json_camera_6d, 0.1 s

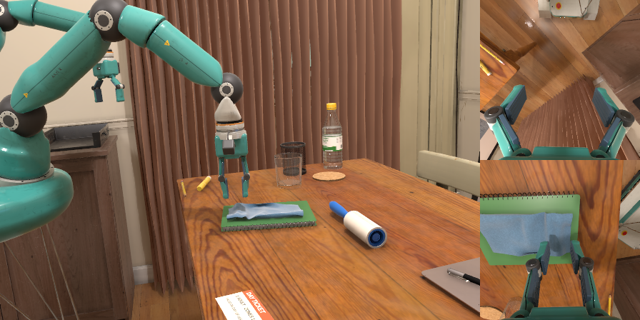R -11 71 989, 7 98 21, -100 7 1, 32. L -430 -191 1409, 7 98 21, -83 -6 56, 96. Camera 1094, -7 -98 -21
{"right": {"position": [-0.011, 0.071, 0.989], "rotation": [0.004, 0.206, -0.979, -0.997, 0.074, 0.011], "gripper": 0.032}, "left": {"position": [-0.430, -0.191, 1.409], "rotation": [-0.558, 0.208, -0.803, -0.827, -0.060, 0.559], "gripper": 0.096}}

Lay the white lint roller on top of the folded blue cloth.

{"right": {"position": [-0.006, 0.070, 0.986], "rotation": [0.013, 0.206, -0.978, -0.996, 0.094, 0.007], "gripper": 0.036}, "left": {"position": [-0.430, -0.191, 1.409], "rotation": [-0.558, 0.209, -0.803, -0.827, -0.060, 0.559], "gripper": 0.096}}
